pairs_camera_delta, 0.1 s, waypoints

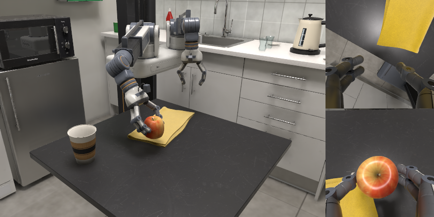R -35 60 927, 51 86 -6, -60 31 -74, 66, tips 0 -45 145, 12 37 146, -12 38 146. L 134 -123 1208, 6 94 35, -97 -3 23, 60, tips 0 40 145, 12 -38 146, -12 -38 146. Camera 518, 1 -92 -39

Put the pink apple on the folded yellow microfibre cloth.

R: position x=+25 y=-46 z=+109 rotation rx=+0.5 ry=-12.5 rz=-5.3 grip=-15 thumb thumb_x=+0 thumb_y=+18 thumb_z=-2 index index_x=+0 index_y=-13 index_z=-2 middle middle_x=+0 middle_y=-14 middle_z=-2 | L: position x=-1 y=+1 z=+0 rotation rx=-0.1 ry=+0.5 rz=+0.1 grip=+1 thumb thumb_x=+0 thumb_y=+0 thumb_z=+0 index index_x=+0 index_y=+0 index_z=+0 middle middle_x=+0 middle_y=+0 middle_z=+0
